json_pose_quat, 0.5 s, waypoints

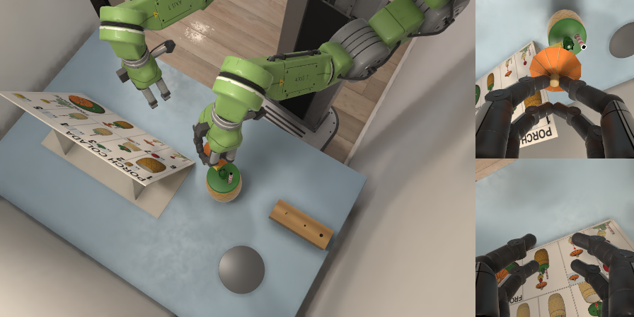R 452 -205 200, 0 1 -100, 26 97 1, 40, tips 18 -28 147, 18 28 147, -18 28 147, -18 -28 147. L 504 34 288, 24 -13 -96, 48 88 1, 7, tips 18 11 146, 18 -12 146, -18 -8 145, -18 4 144. Base. Camera 670 223 1040, -24 -17 -96, -62 79 2
{"right": {"position": [0.452, -0.205, 0.200], "rotation": [0.001, -0.130, -0.992, -0.003], "gripper": 0.040, "thumb": [0.018, -0.028, 0.147], "index": [0.018, 0.028, 0.147], "middle": [-0.018, 0.028, 0.147], "ring": [-0.018, -0.028, 0.147]}, "left": {"position": [0.504, 0.034, 0.288], "rotation": [0.136, 0.244, 0.960, -0.031], "gripper": 0.007, "thumb": [0.018, 0.011, 0.146], "index": [0.018, -0.012, 0.146], "middle": [-0.018, -0.008, 0.145], "ring": [-0.018, 0.004, 0.144]}, "base": [0.000, 0.000, 0.000]}

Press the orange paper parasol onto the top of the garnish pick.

{"right": {"position": [0.453, -0.205, 0.200], "gripper": 0.041, "thumb": [0.018, -0.029, 0.146]}, "left": {"position": [0.505, 0.035, 0.279], "rotation": [0.135, 0.244, 0.960, -0.033], "gripper": 0.000, "thumb": [0.018, 0.003, 0.143], "index": [0.018, 0.000, 0.142], "middle": [-0.018, -0.003, 0.142], "ring": [-0.018, -0.002, 0.141]}}
